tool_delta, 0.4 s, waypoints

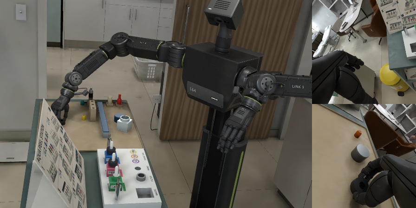R -349 811 1598, 0 100 0, -47 0 -89, 26, tips 13 19 104, 20 58 105, 5 58 105, -8 33 53, -18 33 48. L 289 546 1042, 0 100 0, 69 0 72, 81, tips 13 10 103, 18 -89 104, 3 -90 105, -11 -90 102, -24 -88 86. Base. Camera 836, 4 39 92, 99 -11 0

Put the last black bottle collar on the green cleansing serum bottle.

R500500478500499500485t502519495i499489497m500492498r500500497l501500498 L500500500500500500500 B500500500
